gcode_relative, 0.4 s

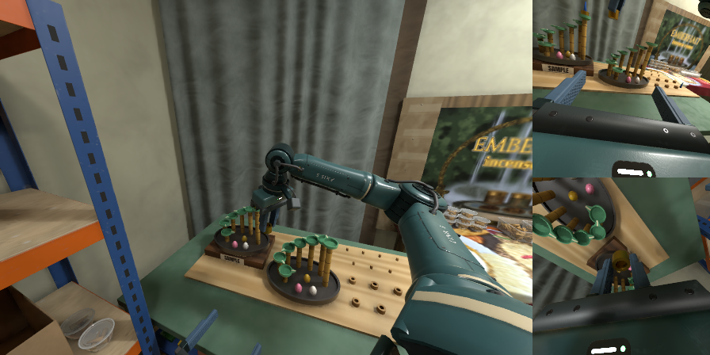R 456 -337 243, 21 1 -98, -7 100 0, 28. L 344 -157 111, 33 -94 7, -94 -33 0, 110. Base. Head -38 18. Camera 103 -57 533, 75 -58 -31, -61 -79 0

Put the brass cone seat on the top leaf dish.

T1 G91 G1 X-51.7 Y-58.1 Z1.5 A0.0 B0.0 C0.0 S24.6
